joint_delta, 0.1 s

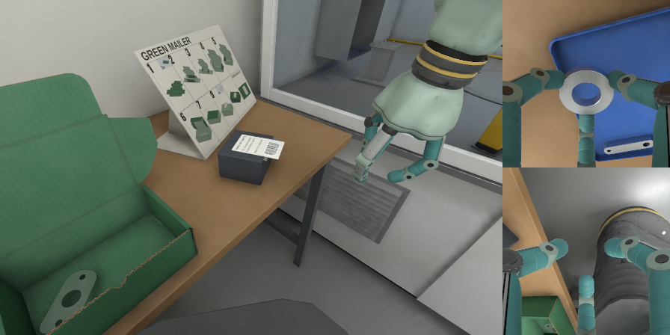R joints 117 57 -76 123 -112 132 28, 373 -249 167, 15 6 -99, -98 9 -15, 44, tips 0 -30 146, 26 15 147, -26 15 146. L joints 137 77 -125 33 -142 131 -41, 295 793 68, 0 0 -100, 59 81 -1, 48, tips 0 32 146, 28 -16 145, -28 -15 145. Torso joints 174. Base. Camera 116 -6 401, 77 -13 -63, -16 -99 1

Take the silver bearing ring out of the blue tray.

R501505502503502500499499t500500500i500500499m501500500 L513504497510491506501486t500482493i478513490m523513490 B468475500
